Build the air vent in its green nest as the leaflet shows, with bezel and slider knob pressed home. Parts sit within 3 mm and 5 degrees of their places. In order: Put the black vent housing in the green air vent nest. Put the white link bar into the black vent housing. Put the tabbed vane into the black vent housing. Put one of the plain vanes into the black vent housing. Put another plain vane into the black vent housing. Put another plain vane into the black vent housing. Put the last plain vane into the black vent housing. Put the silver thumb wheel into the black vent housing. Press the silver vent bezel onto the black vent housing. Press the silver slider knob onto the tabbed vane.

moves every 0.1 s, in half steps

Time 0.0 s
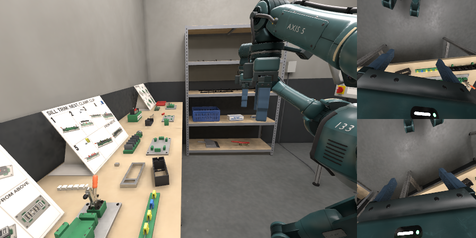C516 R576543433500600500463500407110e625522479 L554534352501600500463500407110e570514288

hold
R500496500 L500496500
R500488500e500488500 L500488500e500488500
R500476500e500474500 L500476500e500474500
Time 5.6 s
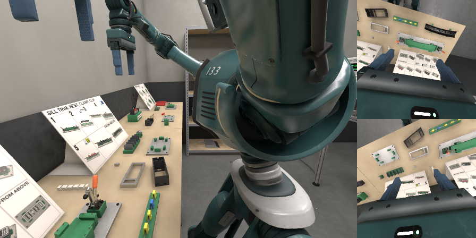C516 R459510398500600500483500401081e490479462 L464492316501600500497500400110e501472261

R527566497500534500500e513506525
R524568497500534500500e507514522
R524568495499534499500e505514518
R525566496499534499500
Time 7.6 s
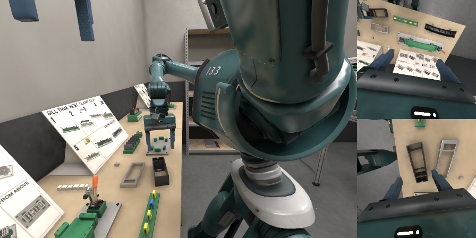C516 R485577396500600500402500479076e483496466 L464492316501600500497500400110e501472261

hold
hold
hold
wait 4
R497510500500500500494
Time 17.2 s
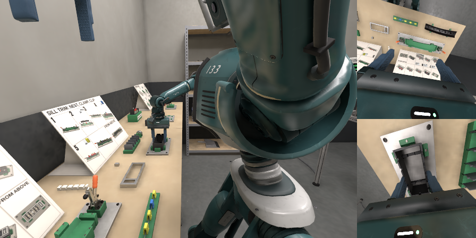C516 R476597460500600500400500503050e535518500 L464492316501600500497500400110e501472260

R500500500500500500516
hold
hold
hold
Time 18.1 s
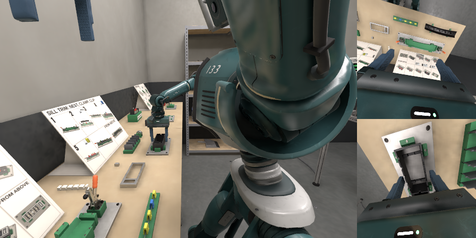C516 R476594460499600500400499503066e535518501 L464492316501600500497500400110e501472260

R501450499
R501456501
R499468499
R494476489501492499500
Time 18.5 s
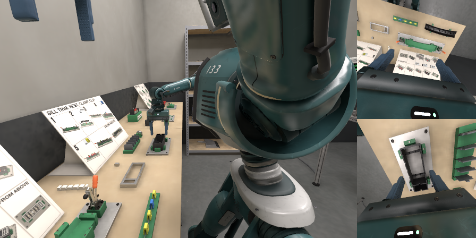C516 R476585459499600500400499503066e538518501 L464492316501600500497500400110e501472260

R488476478501484499496
R481470464500476500500
R474464455500470500495
R472464450500466500500
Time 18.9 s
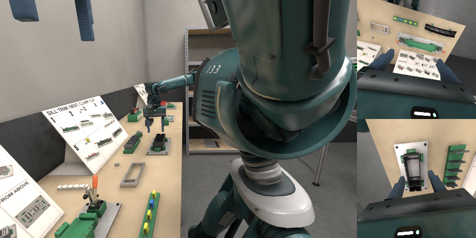C516 R472579452500600501401500486060e529515500 L464492316501600500497500400110e501472260

R471466449500466500497
R468478443500466500500e432468476
R464492438500466500500e425468470
R463500437500468500500e426482468
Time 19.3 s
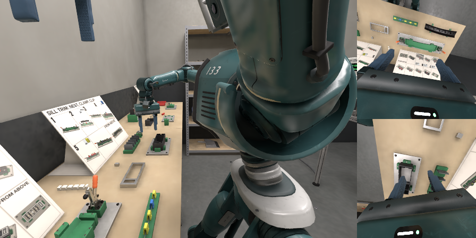C516 R465574439499600501408500460057e514508495 L464492316501600500497500400110e501472260

R463502437499468499496e429488465
R460500437499466499500e432486459
R462500435500466500500e436486458
R463500437499466501500e440490453
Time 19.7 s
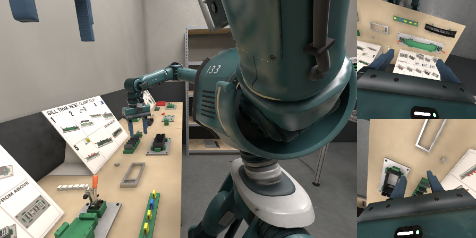C516 R456574425500600501422501438053e498506485 L464492316501600500497500400110e501472260

R463500437499466501496
R463502437500466500500
R463502437500468500500
R463500437500468500500
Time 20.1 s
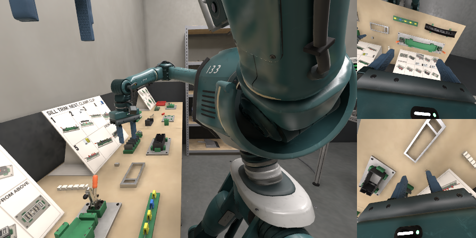C516 R448574411500600501440501420049e486505474 L464492316501600500497500400110e501472260

R463500437499466501496
R463500437499466501500
R462500438500466500500
R456504441500466500500
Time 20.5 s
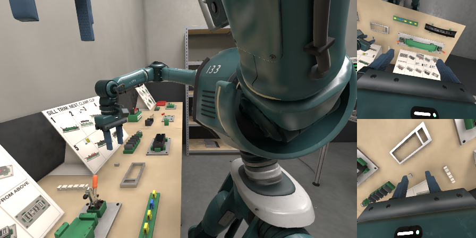C516 R439574395500600501466501406045e475506457 L464492316500600500497500400110e501472260

R452510443499466501495
R446516446499468501500e470512432
R441520449500468500500
R440522450500466500500
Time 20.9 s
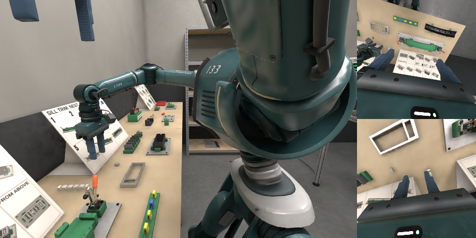C516 R428577384500600501488501401040e470509445 L464492316501600500497500400110e501472260

R438526455499468501496
R433538469499480501500
R433550482
R444548493
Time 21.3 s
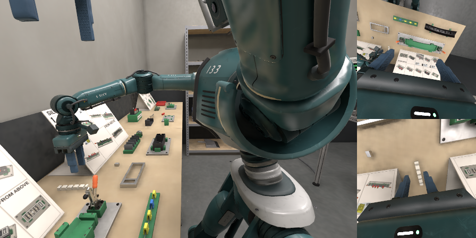C516 R413587376501600500504500400036e466519425 L464492316501600500497500400110e501472260

R459536498
R476518500
R492506500500500503497
R499500501500500503497
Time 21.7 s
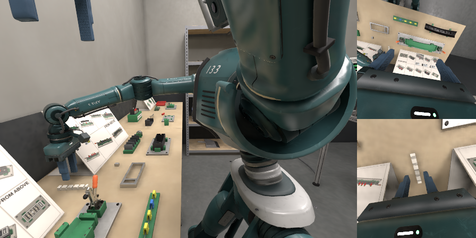C516 R408590376500600500504500400034e466521422 L464492316501600500497500400110e501472260

hold
hold
hold
R500508500500500500495
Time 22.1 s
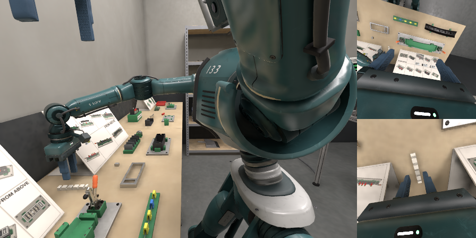C516 R408590376499600500504500400033e466521423 L464492316501600500497500400110e501472260

R500518500
R500528500
R499534499500502500500
R499536499
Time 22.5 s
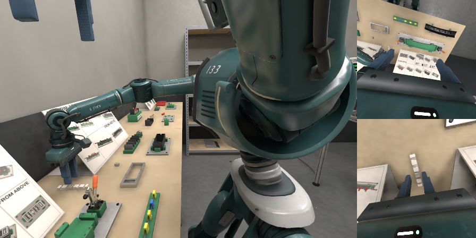C516 R408596376500600500503500400028e467524421 L464492316501600500497500400110e501472260

R500534500
R500528500500500500497
R500522500
hold
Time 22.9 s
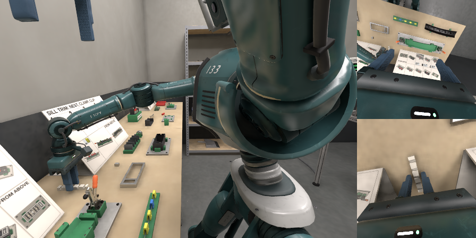C516 R408602376500600500503500400025e467528419 L464492316501600500497500400110e501472260

hold
R500500500
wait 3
R500500500500500500496
hold
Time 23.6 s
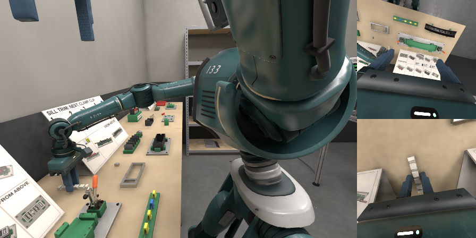C516 R408603376500600500503500400021e467528419 L464492316501600500497500400110e501472260

R500500500500500500496
hold
R500500500500500500496
hold
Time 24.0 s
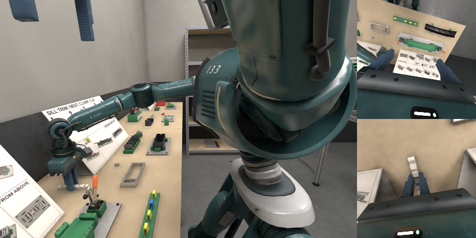C516 R408603376500600500503500400014e467528419 L464492316501600500497500400110e501472260

R500500500500500500496
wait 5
R500480500
R501460501
R514440505
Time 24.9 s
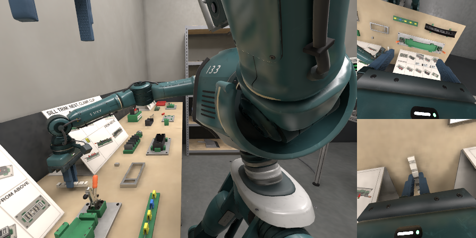C516 R408598376499600500503500400014e467526421 L464492316501600500497500400110e501472260

R532430510499502499500
R548438525499514499500
R561456537499526499500
R567468545499532499500e515460584
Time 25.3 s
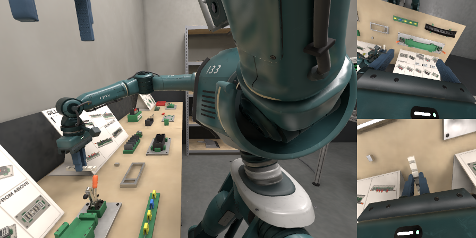C516 R420585382499600499489499401014e469513442 L464492316501600501497501400110e501472260

R570472548499536499500
R570472548501536499500
R568474551501536499500
R561482552500536497500
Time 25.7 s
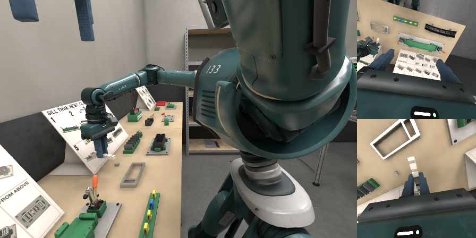C516 R433579392499600500466499406014e473508454 L464492316501600501497501400110e501472260

R554490557500536497500
R547494561501536499500
R543498563501536499500
R541500565499536499500
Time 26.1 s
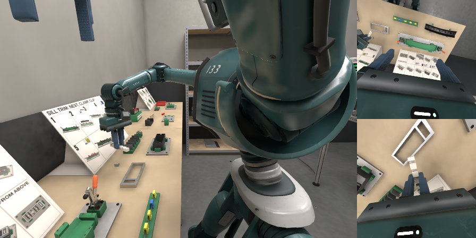C516 R444577405499600500442499419014e482507468 L464492316501600501497501400110e501472260

R541500565499536499500
R540500563501536499500e551496554
R540500563501536499500e552494547
R541500562500536500500
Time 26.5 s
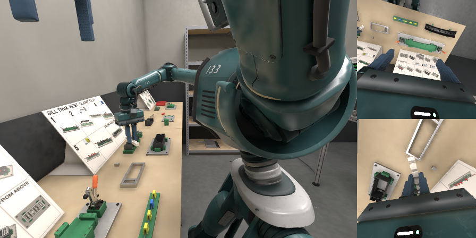C516 R453578419499600499422499438014e493506481 L464492316501600501497501400110e501472260

R540500563500534500500
R538500565501534499500
R540500563501536499500
R540502563501536499500
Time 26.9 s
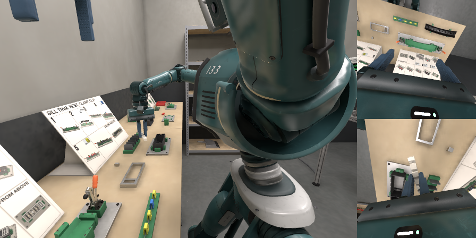C516 R463578435499600500406499465014e512510494 L464492316501600501497501400110e501472260

R541504565500536500500
R541508565500536500500
R541516565501534499500
R538526562501534499500
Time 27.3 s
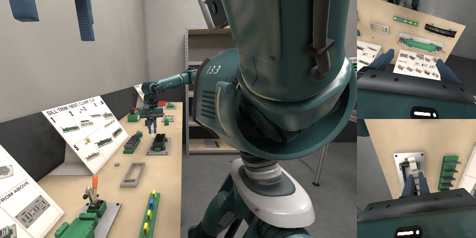C516 R471579448499600500401499488014e526514499 L464492316501600501497501400110e501472260

R535534556500532500500
R523538534500518500500
R506538511
R499524501
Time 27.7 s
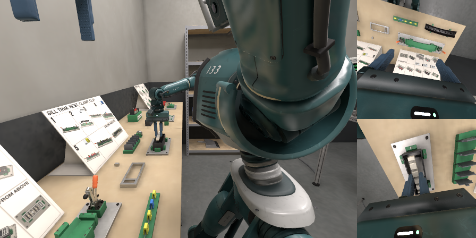C516 R476588456500600500400500503014e535518500 L464492316501600500497500400110e501472260

R500508500
hold
hold
hold
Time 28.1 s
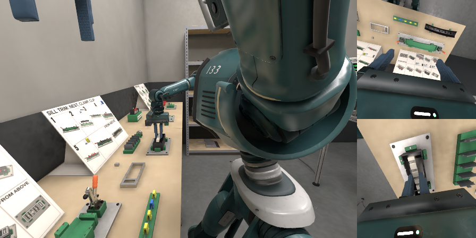C516 R476589456500600500400500503014e535518500 L464492316501600500497500400110e501472260

R499500499500502500500
R499504499
R500506500
R501508499
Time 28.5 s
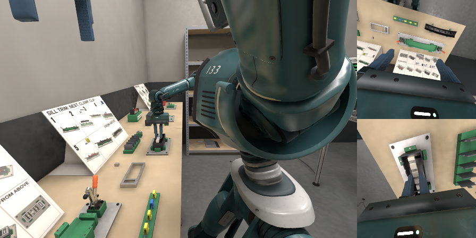C516 R476590456500600500400500504014e534518500 L464492316501600500497500400110e501472260

R501508499
R500508500
R500508500
R500510500
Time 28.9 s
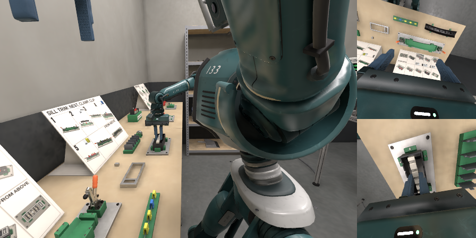C516 R476591456500600500400500503014e534518500 L464492316501600500497500400110e501472260

R500510500
R501508501
R500508500
R500510500
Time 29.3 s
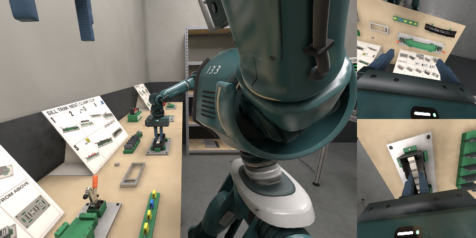C516 R476594456500600500400500503014e533518500 L464492316501600500497500400110e501472260

R500510500
R500508500
R500508500
R500508500
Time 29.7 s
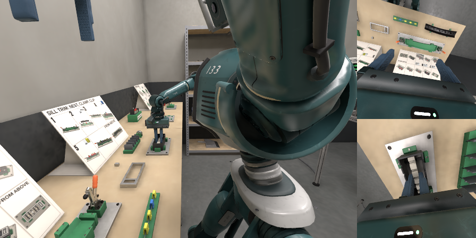C516 R476596456500600500400500503014e533518500 L464492316501600500497500400110e501472260

R500508500
R500508500
R500508500
R500508500
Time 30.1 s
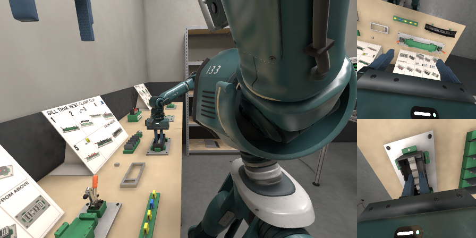C516 R476597456500600500400500503014e532518500 L464492316501600500497500400110e501472260

R500506500
R500504500
hold
R500502500
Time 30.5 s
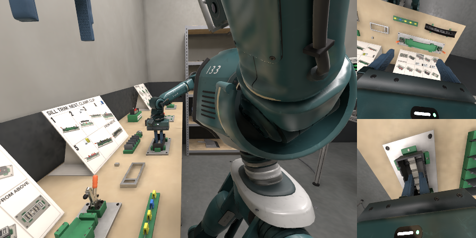C516 R476598456500600500400500504014e532519500 L464492316501600500497500400110e501472260

hold
hold
R500500500500500500515
R500500500500500500504
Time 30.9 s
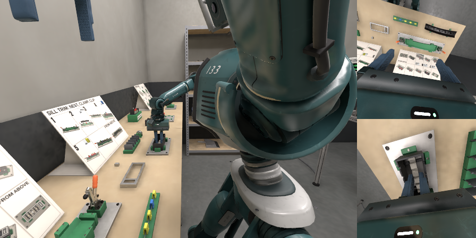C516 R476598456500600500400500504015e532519500 L464492316501600500497500400110e501472260

hold
hold
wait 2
R500494500
R500486500
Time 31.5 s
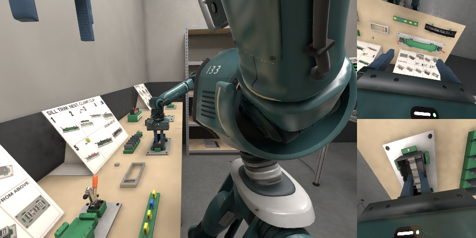C516 R476598456500600500400500503018e532519500 L464492316501600500497500400110e501472260

R500476500
R500470500
R500470500
R500470500
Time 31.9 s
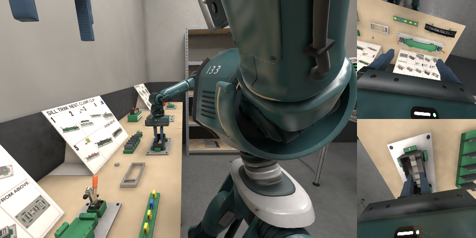C516 R476592456500600500400500504018e534518500 L464492316501600500497500400110e501472260

R500476500
R499482501
R494484503500492500500
R490486505501484499500
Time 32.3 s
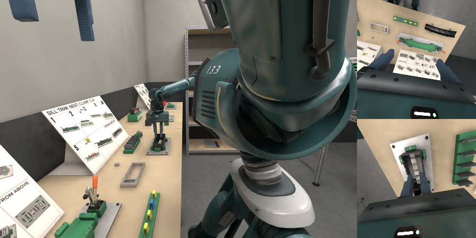C516 R476587456499600500400499501018e535518500 L464492316501600500497500400110e501472260

R483482509501476499500
R479478514500470500500e493490496
R479474514500466500500e493488496
R478476515500466500500e490492496
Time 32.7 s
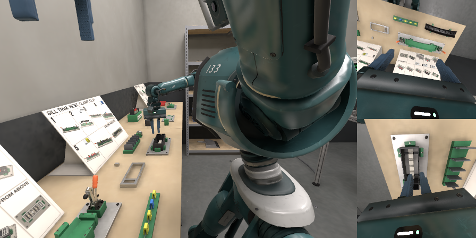C516 R471582459500600500402500479018e533516500 L464492316500600500497500400110e501472260

R475484515500466500500e487494496
R472492515500466500500
R472496515500466500500
R472498515500468500500
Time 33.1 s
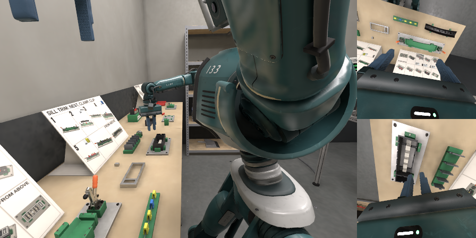C516 R466580462500600500411500454018e530515500 L464492316501600500497500400110e501472260

R470500516500468500500
R470500516500466500500
R471500517500466500500
R471500517500466500500
